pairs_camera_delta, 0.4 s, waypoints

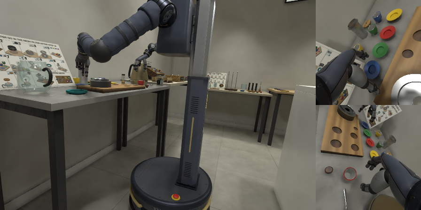R -144 -289 1435, -7 98 19, -86 4 -50, 51, tips 15 14 124, 24 79 125, 6 80 125, -10 40 66, -22 39 59. L -453 -191 1084, -8 98 18, 47 19 -86, 96, tips 15 11 123, 24 -104 124, 6 -105 126, -10 -40 65, -22 -40 58. Base. Camera 931, 7 -98 -19

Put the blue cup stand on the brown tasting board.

R: position x=+0 y=+0 z=+0 grip=+1 thumb thumb_x=+0 thumb_y=+0 thumb_z=+0 index index_x=+0 index_y=+0 index_z=+0 middle middle_x=+0 middle_y=+0 middle_z=+0 ring ring_x=+0 ring_y=+0 ring_z=+0 little little_x=+0 little_y=+0 little_z=+0 | L: position x=-33 y=+30 z=+23 rotation rx=+0.3 ry=+2.4 rz=+0.0 grip=-1 index index_x=+0 index_y=-1 index_z=+0 middle middle_x=+0 middle_y=+0 middle_z=+0 ring ring_x=+0 ring_y=+0 ring_z=+1 little little_x=+1 little_y=+0 little_z=+2
